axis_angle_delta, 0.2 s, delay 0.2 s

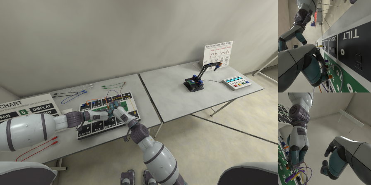R 479 154 186, 87 36 -35, 11 55 83, 5, tips 24 40 133, 27 77 136, 9 54 93. L 494 237 72, 78 -21 -58, 22 97 -6, 0, tips 24 -43 134, 28 -68 136, 9 -55 78. Base. Head 0 51. Camera 134 0 740, 63 0 -78, 0 -100 0

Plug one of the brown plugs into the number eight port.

right position: 0.0 0.0 0.0; index: 0.0 0.0 0.0; middle: 0.0 0.0 -0.1
left position: -0.8 0.2 -0.5; thumb: 0.0 -0.6 -0.3; index: 0.1 0.6 -0.3; middle: 0.0 0.0 0.0
base: 0.0 0.0 0.0
head: -0.1 -0.2
